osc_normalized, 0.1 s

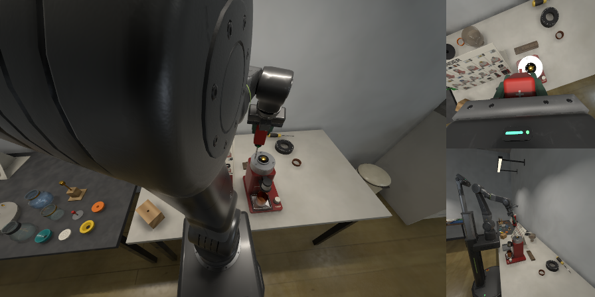R 355 -187 430, 34 -9 -93, -26 -96 0, 42. Base. Camera -90 -8 817, 69 -6 -72, -8 -100 0

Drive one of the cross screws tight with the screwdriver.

[-0.007, -0.006, 0.000, 0.000, 0.000, 0.000, 0.42, 0.000, 0.000, 0.000]
